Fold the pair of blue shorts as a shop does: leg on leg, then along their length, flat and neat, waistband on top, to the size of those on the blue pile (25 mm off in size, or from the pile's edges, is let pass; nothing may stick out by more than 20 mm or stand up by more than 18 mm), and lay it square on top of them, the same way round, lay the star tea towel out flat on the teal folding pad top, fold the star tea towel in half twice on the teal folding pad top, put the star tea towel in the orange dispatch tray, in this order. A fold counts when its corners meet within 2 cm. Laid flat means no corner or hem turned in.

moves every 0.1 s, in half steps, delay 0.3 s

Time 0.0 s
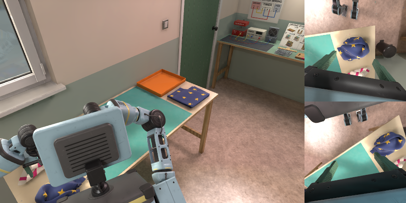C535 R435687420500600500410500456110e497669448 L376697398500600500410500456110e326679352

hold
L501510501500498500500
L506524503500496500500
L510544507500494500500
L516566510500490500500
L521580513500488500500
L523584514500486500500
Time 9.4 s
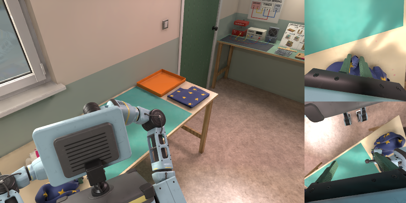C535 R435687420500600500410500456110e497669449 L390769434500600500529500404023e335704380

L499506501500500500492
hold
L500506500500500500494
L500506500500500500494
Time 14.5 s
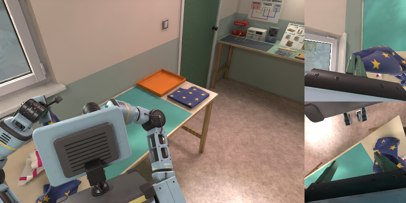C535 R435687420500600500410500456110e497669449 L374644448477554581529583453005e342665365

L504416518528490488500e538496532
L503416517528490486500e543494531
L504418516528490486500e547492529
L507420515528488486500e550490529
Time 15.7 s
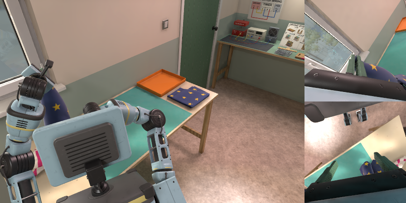C535 R435687420500600500410500456110e497669448 L378602457469517594556583503005e366660380

hold
hold
hold
hold
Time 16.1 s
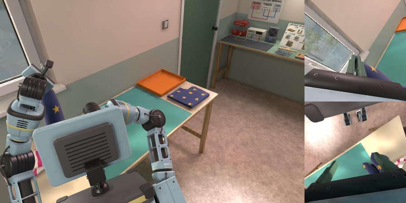C535 R435687420500600500410500456110e497669449 L377602457469517594555583503005e366660381

B500499500
B501497501
B502494502
B502491503
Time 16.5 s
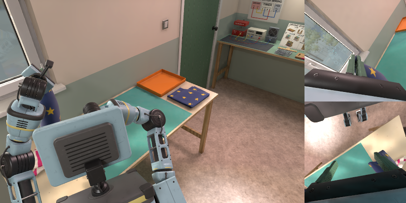C535 R435687420500600500410500456110e497669449 L377602457469517594555583503005e366660381

B503489504
B504487505
B504485506
B504483506
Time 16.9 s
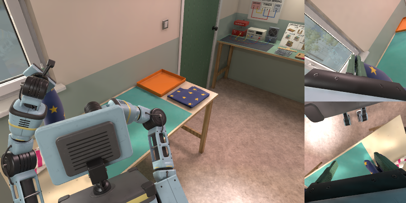C535 R437687422500600500410500456110e498669450 L379602458469517593555583503005e368660382

B505481507
B506478508
B507476509
B507474509
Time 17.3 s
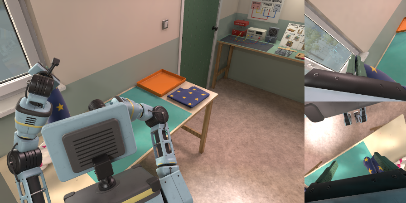C535 R441687426500600500411500454110e501669455 L382602461467517593555583504005e372660384

B507472510
B508471510
B509469511
B509468512
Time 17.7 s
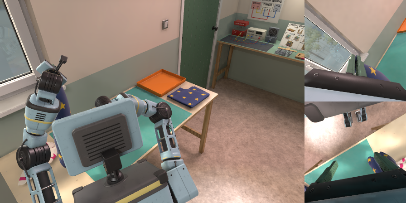C535 R446687433500600500412500452110e506669463 L387602467465517592555583506005e378660389

B509466512
B510465512
B510464513
B510463514
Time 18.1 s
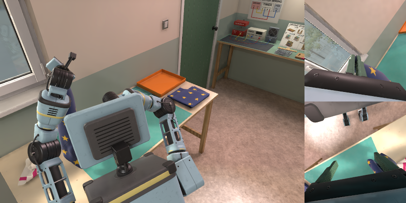C535 R453687442500600500414500449110e512669474 L392602473462517591555583508005e387660395

B511462514
B511461514
B511460514
B511460515
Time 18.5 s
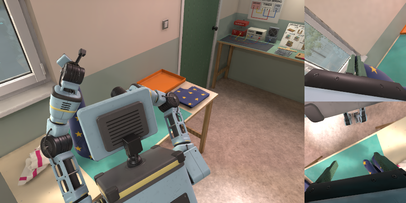C535 R461687452500600500416500445110e518669486 L399602481458517589555583510005e396660403

B511460515
B511459515
B512459515
B512459514
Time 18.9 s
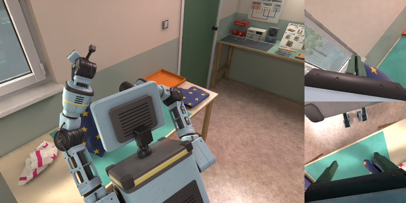C535 R469687464500600500419500442110e525669500 L406602490454517587554583512005e406660412

B511460514
B511460514
B511461515
B511461514
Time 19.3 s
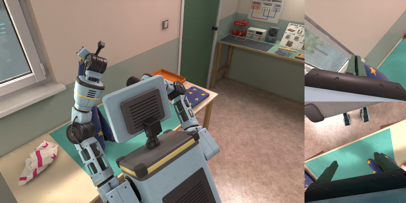C535 R477687476500600500421500438110e531669515 L413602500450517585554583515005e416660422

B510462514
B510463513
B510464513
B510465513
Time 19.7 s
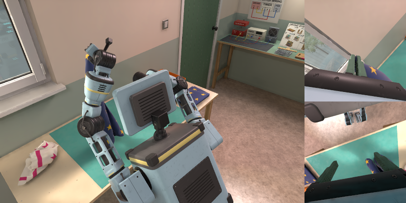C535 R484687489500600500424500435110e536669530 L419602510447517583553583517005e426660432

B509466512
B509468511
B509469511
B508471511
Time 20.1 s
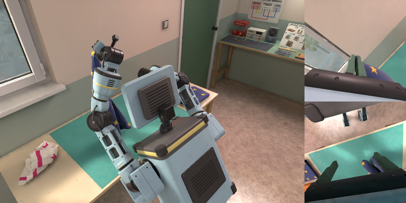C535 R490687500500600500427500432110e540669543 L424602519444517581552583519005e434660441

B507473510
B507475509
B506477508
B506479508
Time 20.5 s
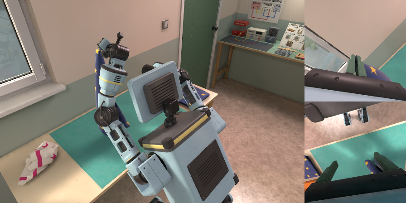C535 R494687510500600500429500430110e543669555 L428602526441517579552583521005e441660449

B505481507
B505483506
B504485505
B503487505
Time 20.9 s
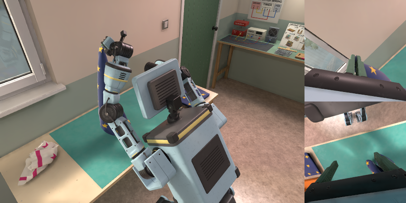C535 R497687517500600500431500428110e546669564 L430602532439517577551583522005e446660456

B503490504
B502492503
B501494502
hold
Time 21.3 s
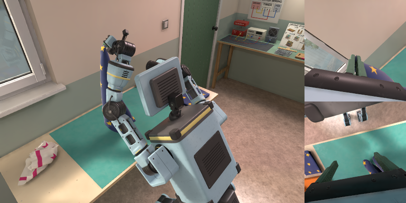C535 R499687522500600500432500427110e547669570 L432602536438517576551583523005e449660460

hold
hold
hold
hold
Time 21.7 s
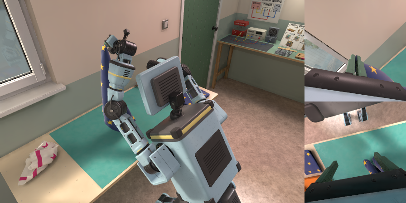C535 R500687524500600500432500427110e547669572 L433602537437517576550583523005e450660461

hold
hold
hold
hold
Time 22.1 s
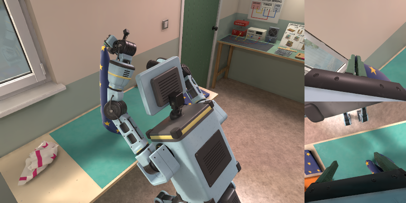C535 R500687523500600500432500427110e547669572 L433602537437517576551583523005e450660461

hold
hold
hold
hold
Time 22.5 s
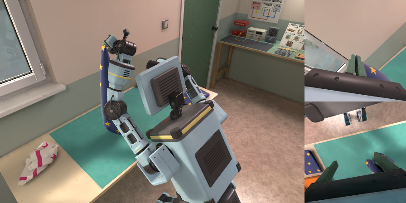C535 R500687523500600500432500427110e547669572 L433602537437517576551583523005e450660461

hold
hold
hold
hold
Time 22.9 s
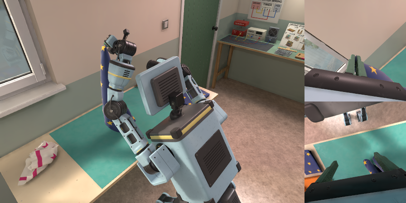C535 R500687523500600500432500427110e547669572 L433602537437517576551583523005e450660461

hold
hold
hold
hold
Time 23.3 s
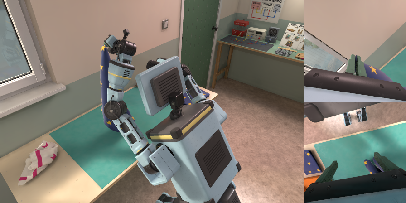C535 R500687523500600500432500427110e547669572 L433602537437517576551583523005e450660461

hold
hold
hold
hold
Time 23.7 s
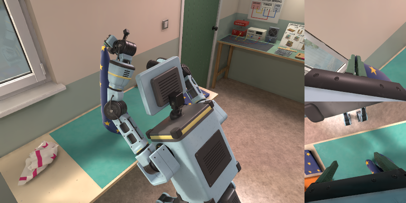C535 R500687523500600500432500427110e547669572 L433602537437517576551583523005e450660461

hold
hold
hold
hold
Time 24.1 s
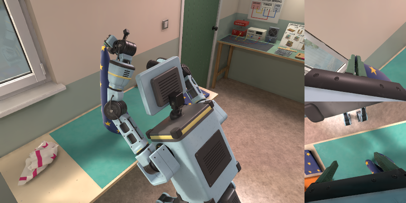C535 R500687523500600500432500427110e547669572 L433602537437517576551583523005e450660461

hold
hold
hold
hold
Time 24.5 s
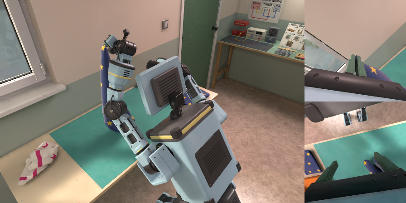C535 R500687523500600500432500427110e547669572 L433602537437517576551583523005e450660461

hold
hold
hold
hold
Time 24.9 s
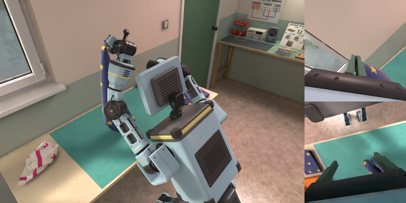C535 R500687523500600500432500427110e547669572 L433602537437517576551583523005e450660461

hold
hold
hold
hold
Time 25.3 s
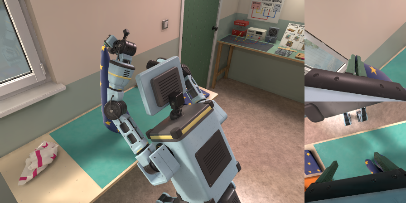C535 R500687523500600500432500427110e547669572 L433602537437517576551583523005e450660461

hold
hold
hold
hold
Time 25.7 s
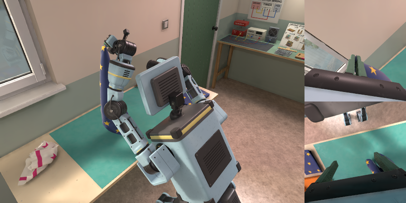C535 R500687523500600500432500427110e547669572 L433602537437517576551583523005e450660461

hold
hold
hold
hold
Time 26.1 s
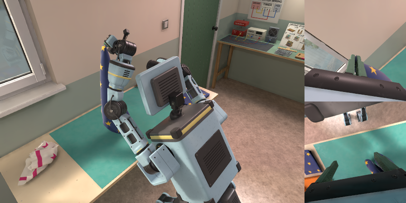C535 R500687523500600500432500427110e547669572 L433602537437517576551583523005e450660461

hold
hold
hold
hold
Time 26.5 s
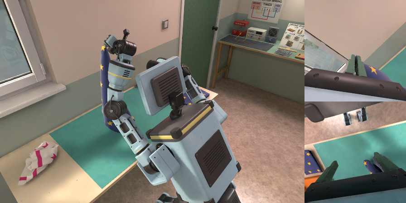C535 R500687523500600500432500427110e547669572 L433602537437517576551583523005e450660461

hold
hold
hold
hold
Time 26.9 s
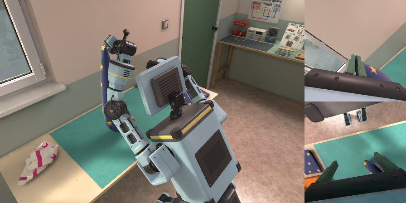C535 R500687523500600500432500427110e547669572 L433602537437517576551583523005e450660461

hold
hold
hold
hold
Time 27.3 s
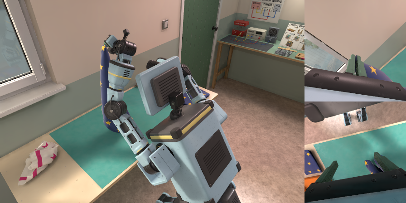C535 R500687523500600500432500427110e547669572 L433602537437517576551583523005e450660461

hold
hold
hold
hold
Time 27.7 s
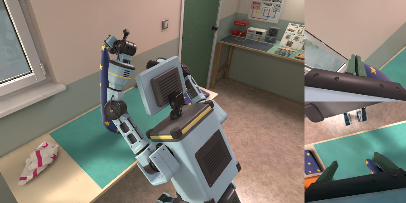C535 R500687523500600500432500427110e547669572 L433602537437517576551583523005e450660461

hold
hold
hold
hold
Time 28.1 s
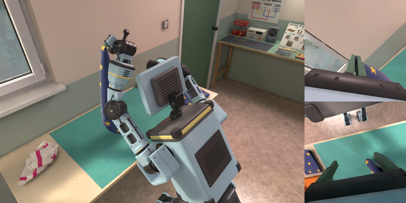C535 R500687523500600500432500427110e547669572 L433602537437517576551583523005e450660461

hold
hold
hold
hold
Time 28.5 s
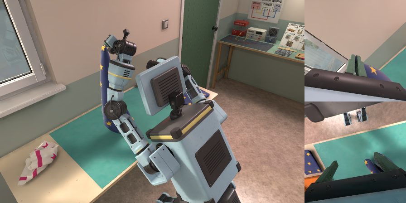C535 R500687523500600500432500427110e547669572 L433602537437517576551583523005e450660461

hold
hold
hold
hold
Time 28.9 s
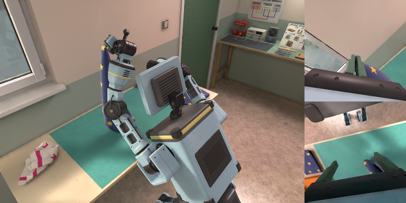C535 R500687523500600500432500427110e547669572 L433602537437517576551583523005e450660461

hold
hold
hold
hold
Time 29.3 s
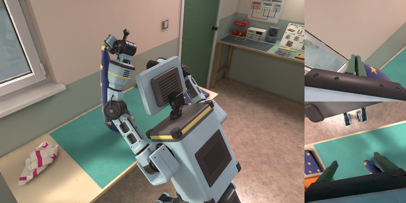C535 R500687523500600500432500427110e547669572 L433602537437517576551583523005e450660461

hold
hold
hold
hold
